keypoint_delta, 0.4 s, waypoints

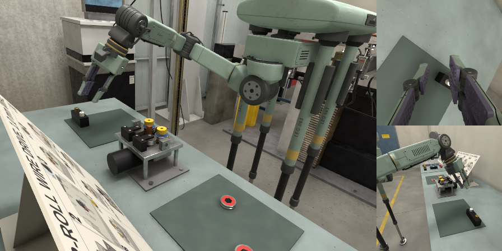R -276 239 676, -48 86 -16, -87 -45 20, 30. Base. Camera 390, 4 43 90, 100 -9 0

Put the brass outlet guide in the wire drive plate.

R385516564554513569547533532 B500500500
